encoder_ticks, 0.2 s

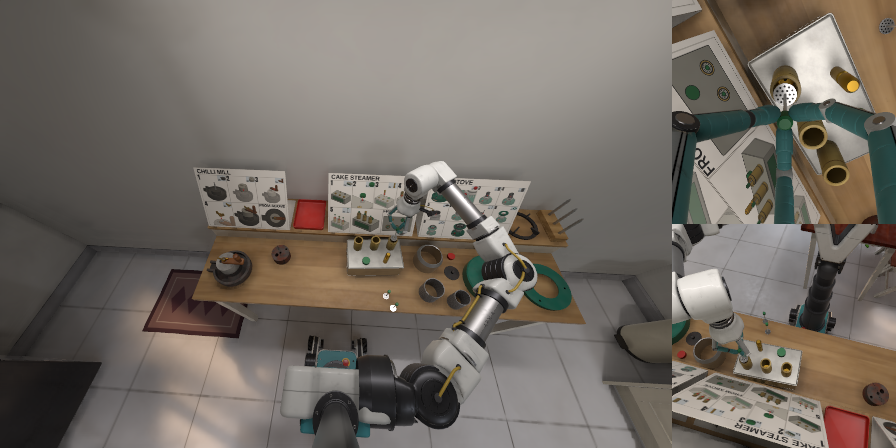R joints 95 48 -80 83 -89 103 92, 576 -240 268, 0 1 -100, -55 83 0, 9, tips 0 -10 199, 10 6 199, -10 6 199. Torso joints 369. Base. Camera 71 -5 1081, 54 3 -84, 5 -100 0
3130,2591,1143,2993,1031,3218,3097,9,0,-10,199,10,6,199,-10,6,199,369,0,0,2048

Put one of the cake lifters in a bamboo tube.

3125,2590,1141,2994,1027,3211,3098,0,0,-2,197,-2,-1,194,3,0,194,369,0,0,2048
